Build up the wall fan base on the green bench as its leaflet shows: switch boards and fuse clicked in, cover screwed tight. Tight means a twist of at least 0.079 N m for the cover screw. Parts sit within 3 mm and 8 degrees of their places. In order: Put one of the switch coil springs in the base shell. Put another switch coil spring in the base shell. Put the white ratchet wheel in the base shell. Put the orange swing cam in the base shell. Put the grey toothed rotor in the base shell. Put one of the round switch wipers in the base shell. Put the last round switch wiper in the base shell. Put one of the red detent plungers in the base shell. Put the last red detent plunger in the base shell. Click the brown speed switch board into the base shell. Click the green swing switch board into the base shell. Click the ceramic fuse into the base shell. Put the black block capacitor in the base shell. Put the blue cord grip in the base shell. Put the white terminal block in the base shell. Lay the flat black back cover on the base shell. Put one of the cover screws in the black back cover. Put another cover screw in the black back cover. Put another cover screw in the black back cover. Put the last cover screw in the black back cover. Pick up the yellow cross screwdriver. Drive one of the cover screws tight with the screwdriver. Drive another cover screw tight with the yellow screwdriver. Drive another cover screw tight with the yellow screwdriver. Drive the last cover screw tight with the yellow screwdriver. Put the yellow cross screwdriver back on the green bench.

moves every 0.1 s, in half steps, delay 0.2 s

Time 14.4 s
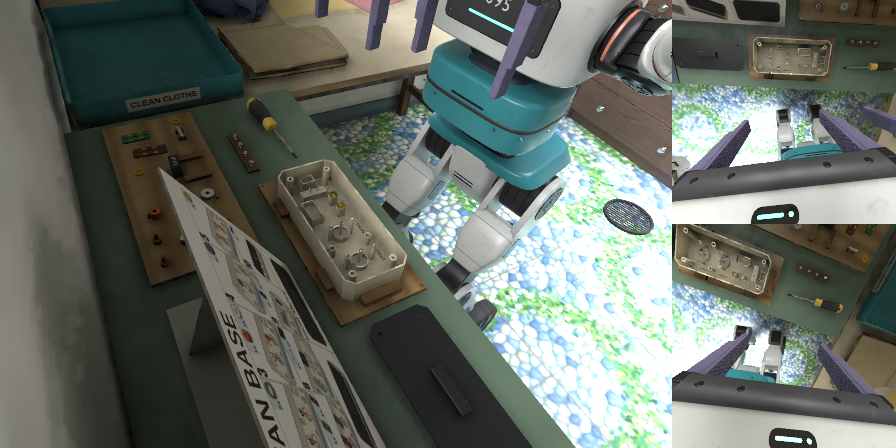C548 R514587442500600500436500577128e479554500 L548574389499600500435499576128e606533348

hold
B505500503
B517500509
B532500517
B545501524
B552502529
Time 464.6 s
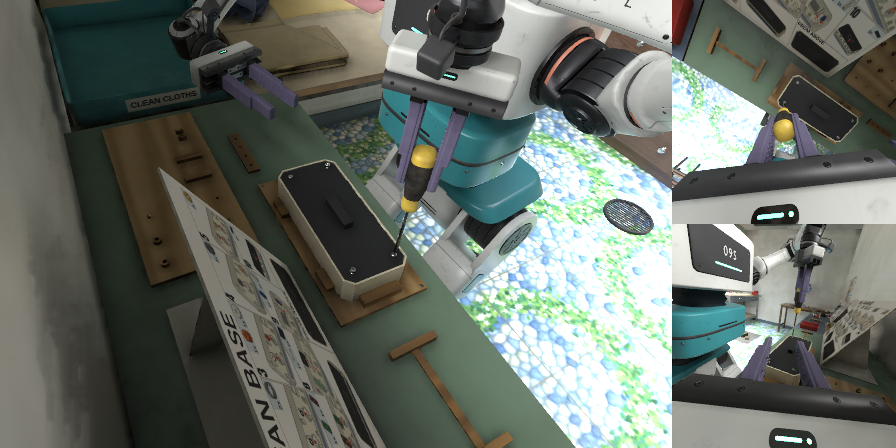C548 R489611414575507434434500425044e468583524 L535595355499600501403499525029e600532316

hold
hold
hold
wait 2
L500502500
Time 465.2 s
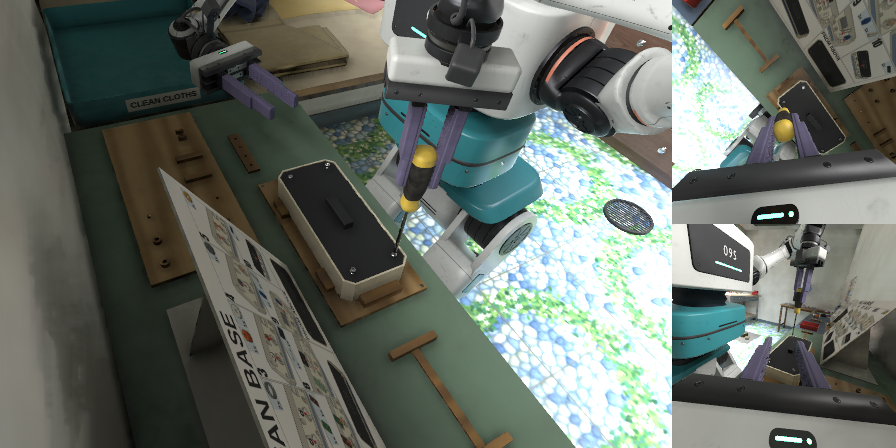C548 R489611414575507434434500425044e468583524 L535595355500600500400500502029e601529318

L500504500
L499506498
L499504498
L500504500
L500504500
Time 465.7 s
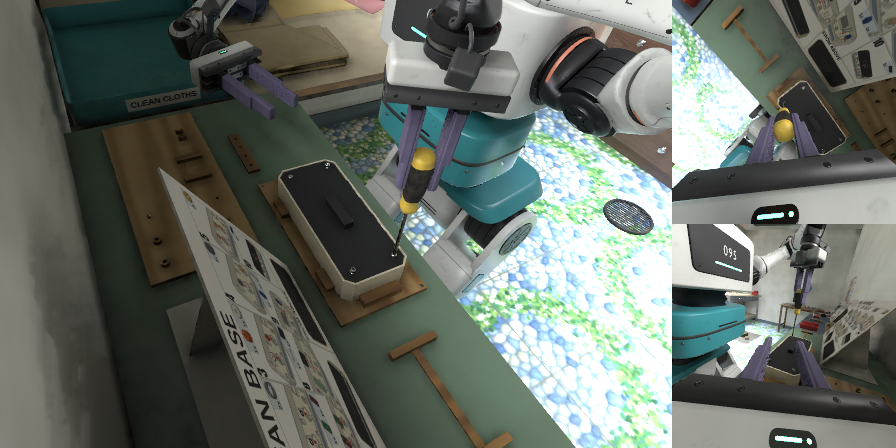C548 R489611414575507434434500425044e468583524 L535596355500600501400500503029e601529318

L500504500
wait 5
L500506500
hold
L500508500
L500508500500512500500
L500508500500536500500
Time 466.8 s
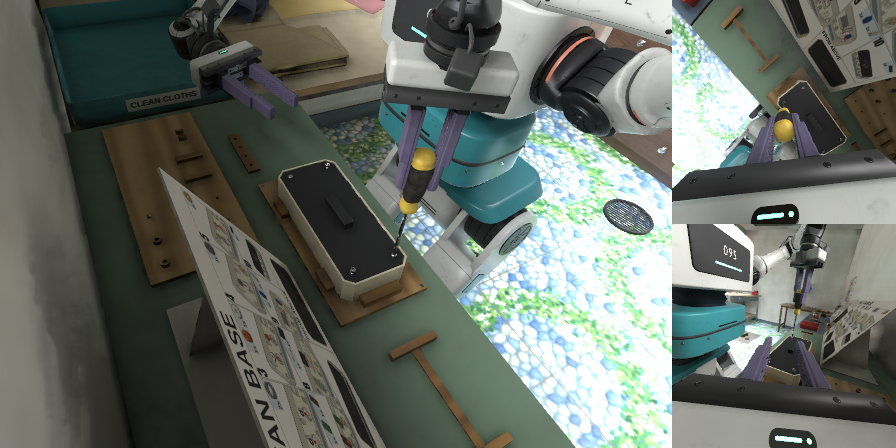C548 R489611414575507434434500425044e468583524 L535596355500600500400500503029e601529318

L500506500500552500500
L500506500500556500500
L500506500500558500500
L500506500500558500500
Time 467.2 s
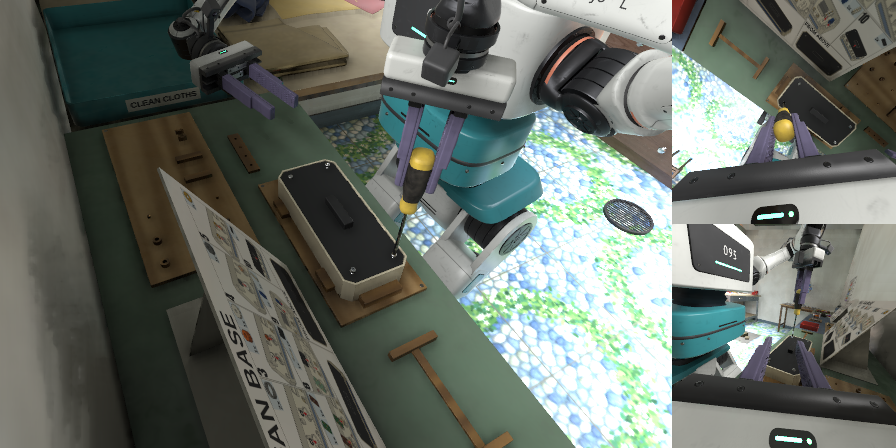C548 R489611414575507434434500425044e468583524 L535597355500600500405500530029e600531317

L499506498502558499500
L502508496503558500500
L503508498501558502500
L500506500500558500500
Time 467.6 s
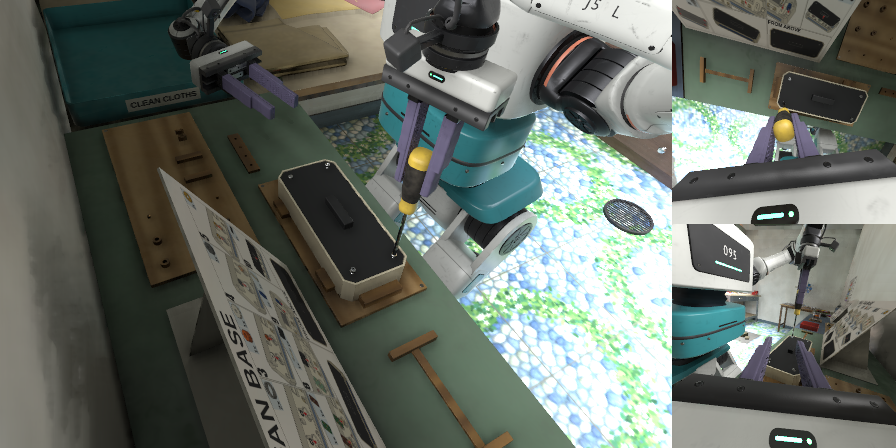C548 R489611414575507434434500425044e468583524 L535597355500600501426500568029e598534315

L498508501499558498500
L500508500500556500500
L500506500500556500500
L500506500500558500500
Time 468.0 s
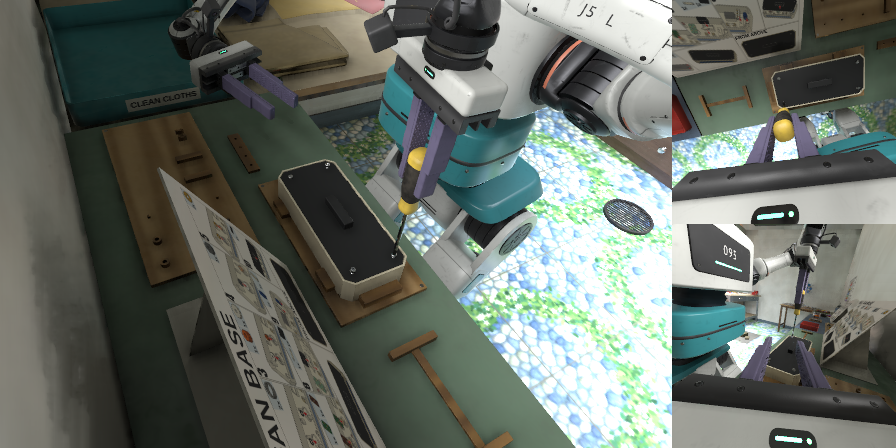C548 R489611414575507434434500425044e468583524 L536597355500600501462499592029e597537313

L500508500500558500500
L500508500500558500500
L500506500500558500500
L500506500500558500500
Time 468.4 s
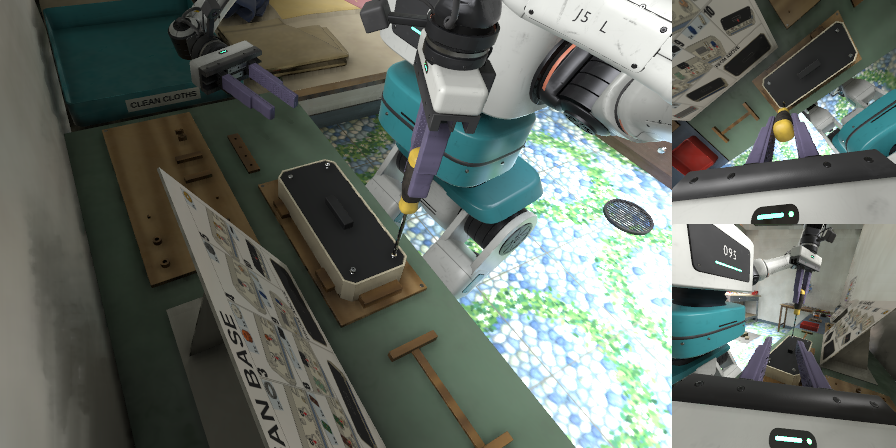C548 R489611414575507434434500425044e468583524 L536597355500600501504499600029e596540312

L499508498502558499500
L499508498502558499500
L500508500500558500500
L503506498501558502500
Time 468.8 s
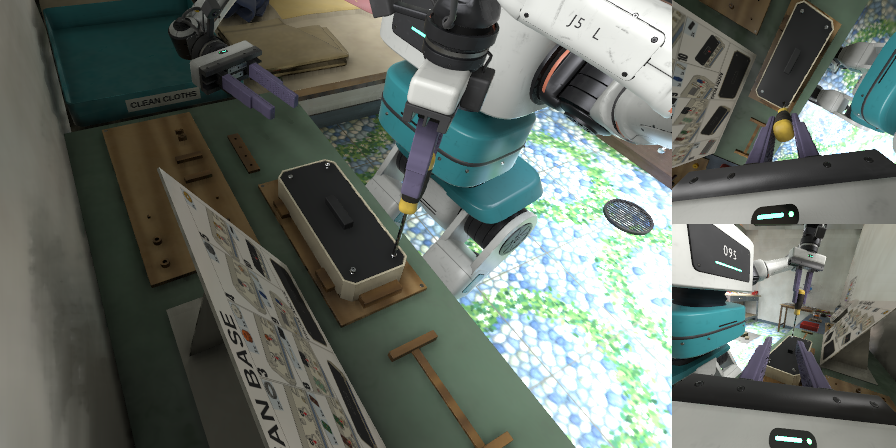C548 R489611414575507434434500425044e468583524 L536597355501600501546499589029e594543310

L503508498501558502500
L500508500500558500500
L498506501499558498500
L498508501499558498500
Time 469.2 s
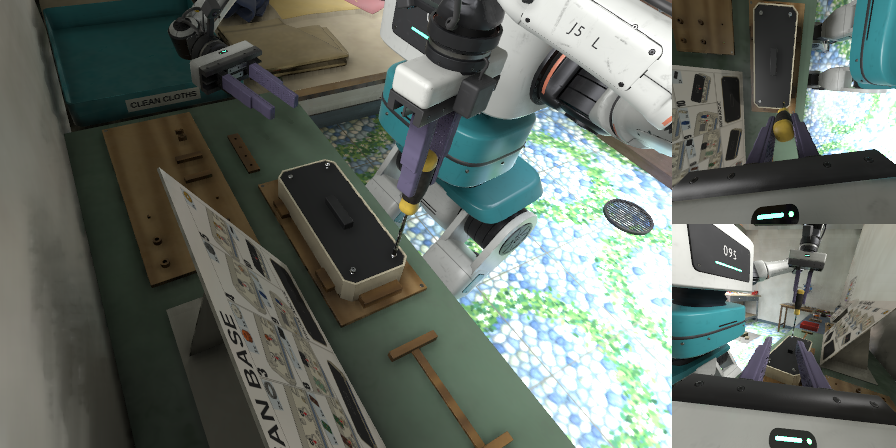C548 R489611414575507434434500425044e468583524 L536597355500600501579499561029e593546309

L500508500500558500500
L500508500500558500500
L502506499500558500500
L502508499500558500500
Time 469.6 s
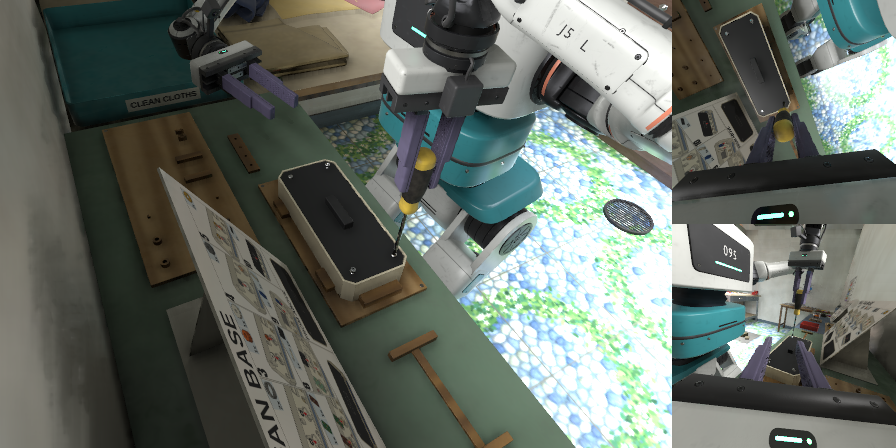C548 R489611414575507434434500425044e468583524 L536597355501600500597499522029e591549309

L502508499500558500500
L502506499500558500500
L499508498502558499500
L502508499500558500500
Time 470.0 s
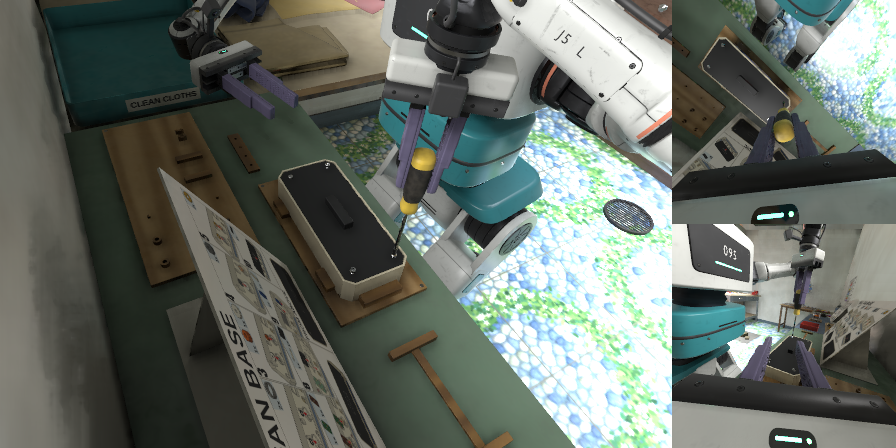C548 R489611414575507434434500425044e468583524 L536597355500600500598500479029e590552308

L502508499500558500500
L502506499500556500500
L498508501499556498500
L498508501499558498500
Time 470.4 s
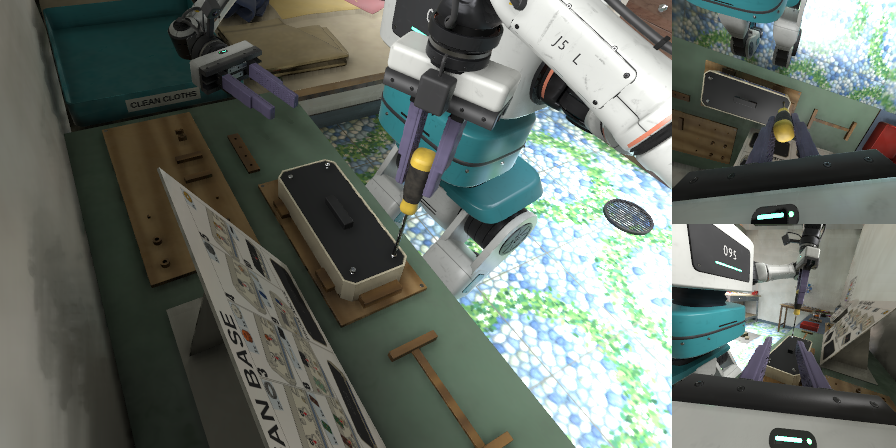C548 R489611414575507434434500425044e468583524 L536597355500600500580500440029e588555307

L502508499500558500500
L502506499500558500500
L502508499500558500500
L498508501499558498500
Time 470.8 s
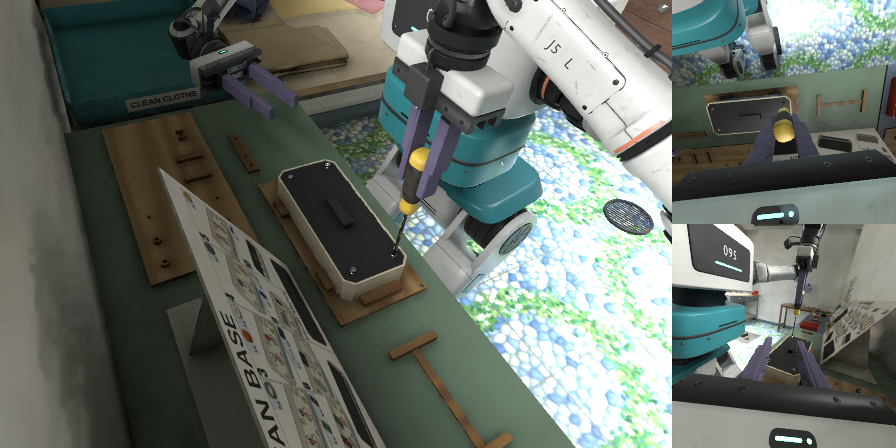C548 R489611414575507434434500425044e468583524 L536597355500600500548500412029e586557307

L498508501499558498500
L500508497502558499500
L500502497502544499500
L502498499500516500500
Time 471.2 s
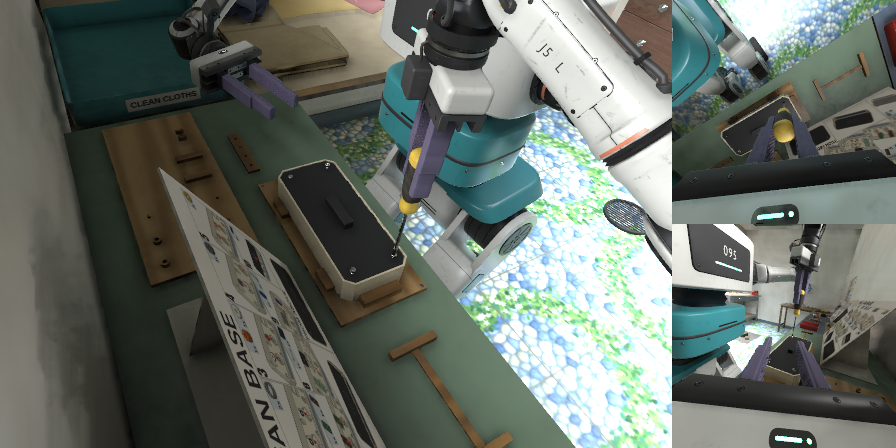C548 R489611414575507434434500425044e468583524 L535597355500600499506499400029e584560307

L502496499500498500500
L502496499500492500500
L498498501499492498500
L498498501
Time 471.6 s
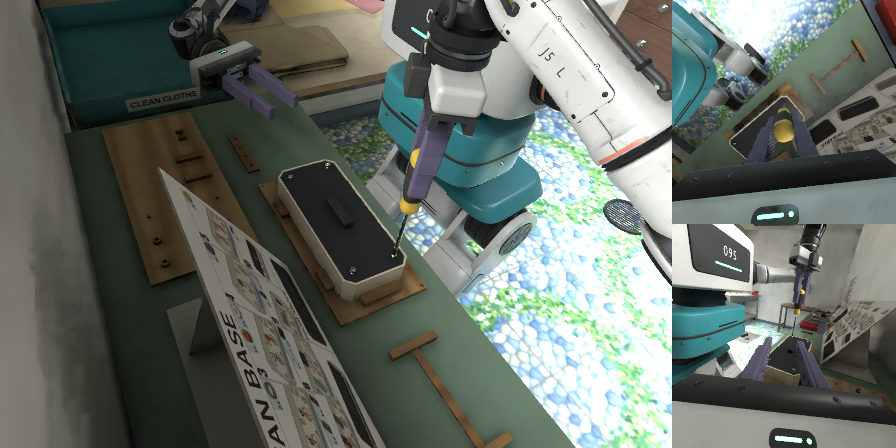C548 R489611414575507434434500425044e468583524 L536597354500600500495500400029e584561307

L498496501
L500494500
hold
L500498500
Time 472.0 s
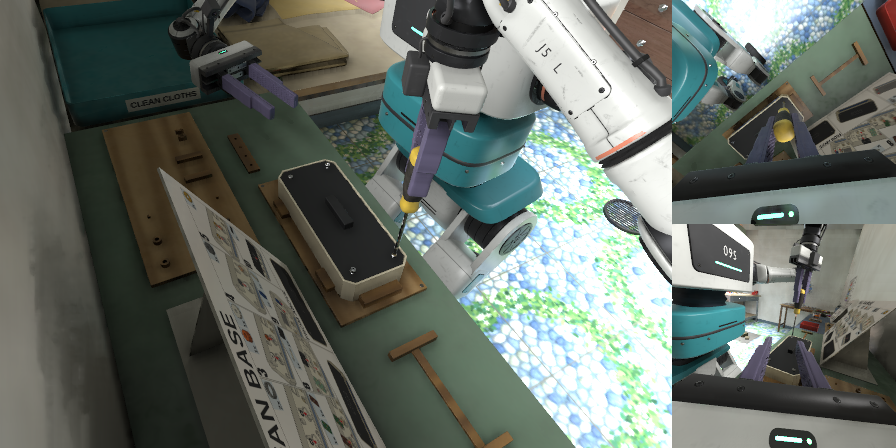C548 R489611414575507434434500425044e468583524 L535596355500600500498500400029e583561307

hold
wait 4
Le507490500
L500500500500480500500e520472501
L500498500500444500500e535450505
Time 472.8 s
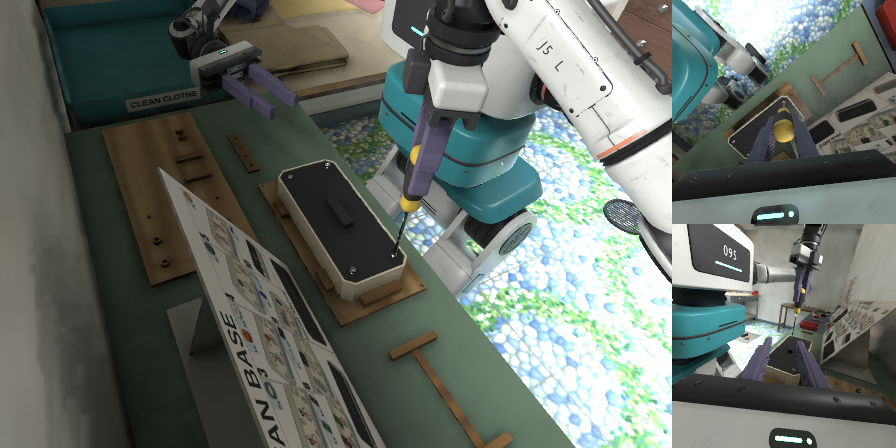C548 R489611414575507434434500425044e468582524 L535596354500600500498500400029e584560307

L500498500500418500500e536448509
L500498500500412500500e525464507
L500500500500412500500e514480502
L501500502498412501500e510484503
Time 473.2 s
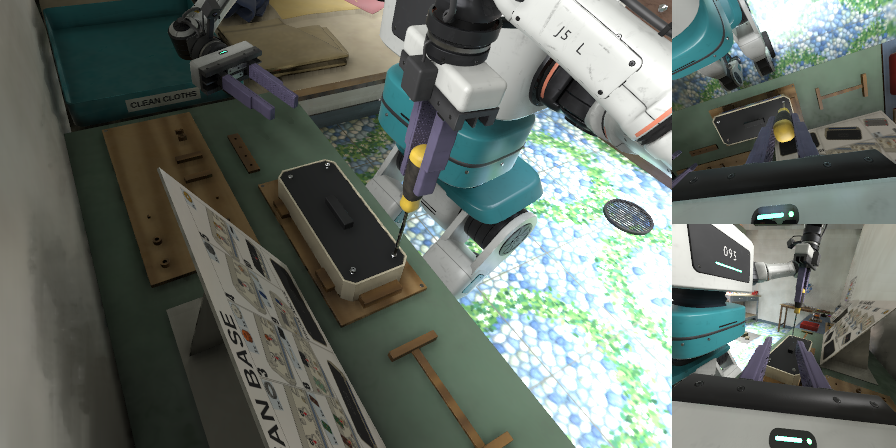C548 R489611414575507434434501425044e468583524 L536595354501600500550499413029e590550309

L503500500498412501500e510484503
L500498500500410500500e510484503
L499500498502410499500e508486504
L500500500500412500500e509486506
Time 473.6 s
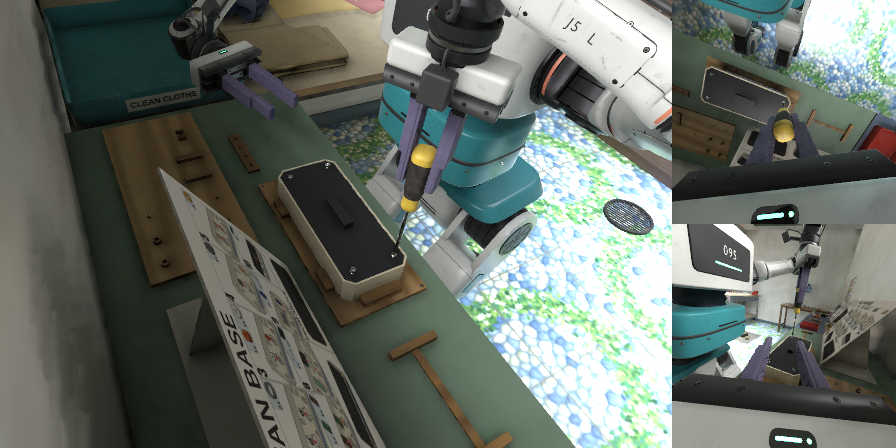C548 R489611414575507434433500425044e468582524 L536595355500600500590499456029e592547309

L502500499500412500500e509484506
L503500500500412500500e507484507
L501500502500410500500e505484507
L497498502499410498500e505484507
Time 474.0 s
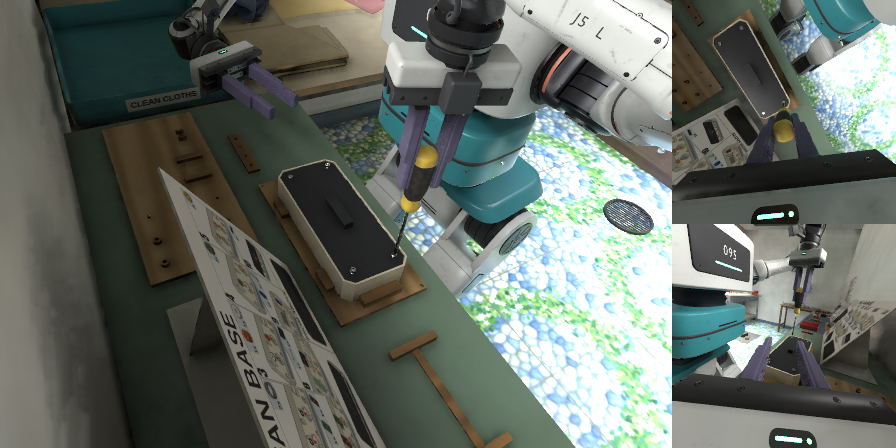C548 R489611414575507434433500425044e468582524 L536596355501600500597499523029e594544310

L500498500500412500500e506484508
L500500500500412500500e510486508
L500500500500412500500e510484508
L500500500500412500500e507484507
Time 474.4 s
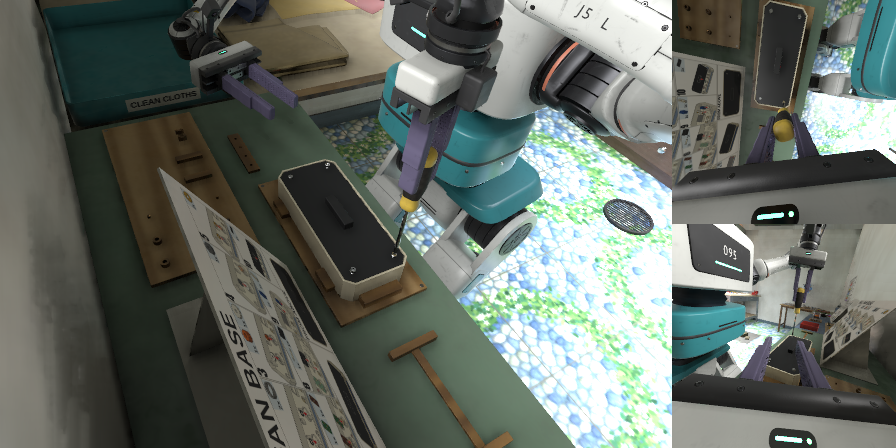C548 R489611414575507434434501425044e468583524 L536595355501600501561499579029e595541311

L500498500500410500500e509484506
L501500502500410500500e509484509
L500500500500412500500e509484509
L500500500500412500500e509484509
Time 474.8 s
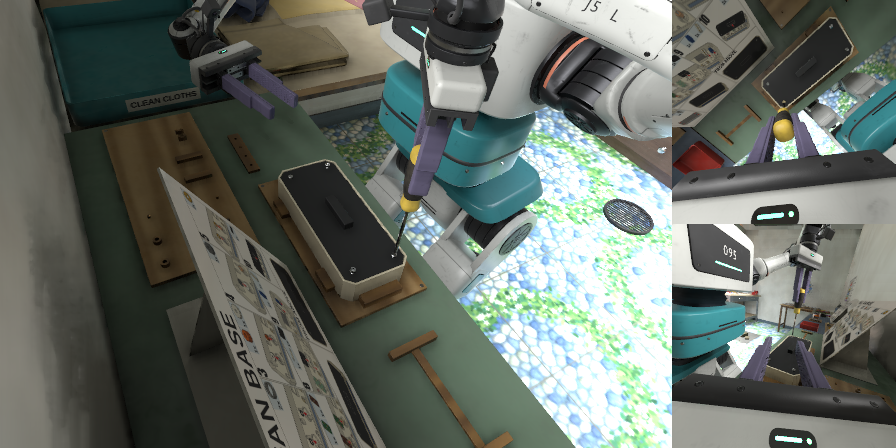C548 R489611414575507434434500425044e468582524 L536596355500600501497499600029e597537313

L500498500500410500500e506490505
L500500500500410500500e506492505
L500500500500412500500e507488507
L500498500500412500500e509484509
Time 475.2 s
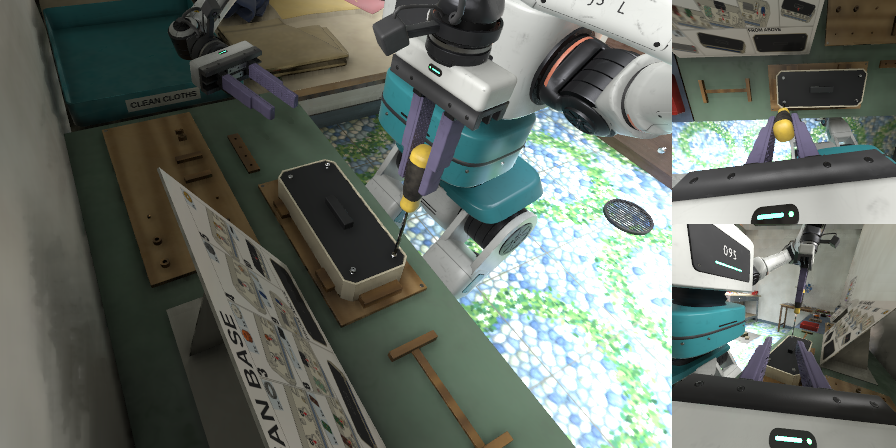C548 R489611414575507434434500425044e468583524 L536596355500600500435499576029e599534315

L498498501500412500500e510482510
L498500501500410500500e509480513
L499500498500430500500e510486510
L499498498500468500500
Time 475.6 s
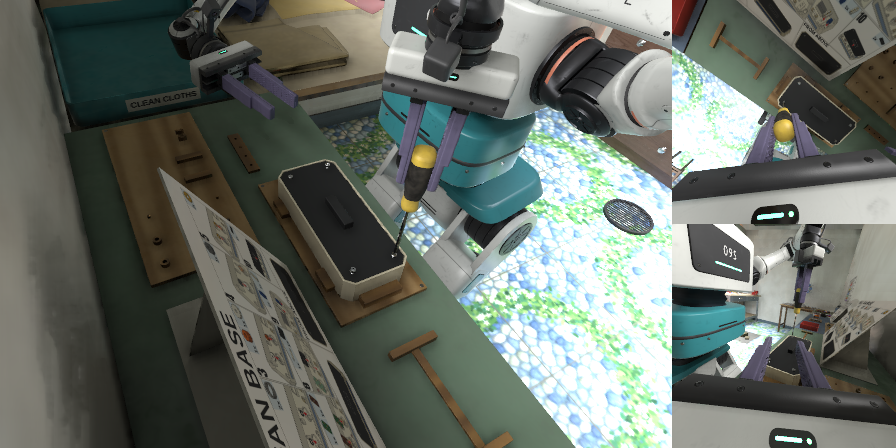C548 R489611414575507434434500425044e468583524 L535596355500600500402500518029e600531317

hold
L500500500
hold
hold
hold
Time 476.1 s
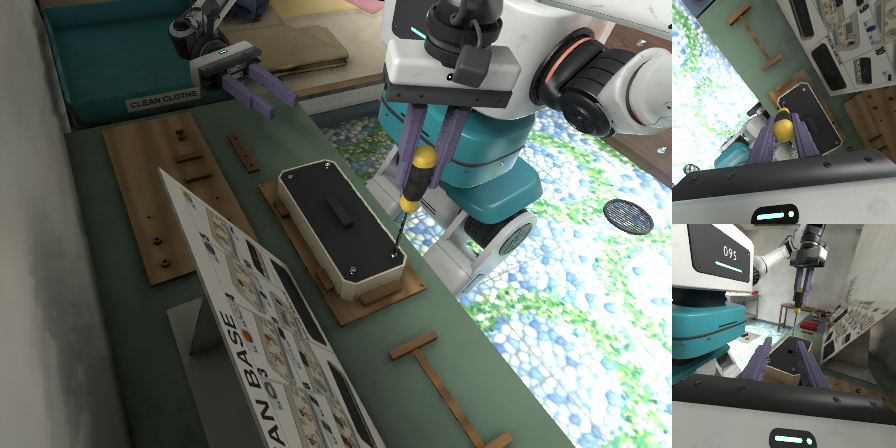C548 R489611414575507434434500425044e468583524 L535596355500600500400500495029e601529318

hold
L501500502
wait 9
L498498501
hold
hold
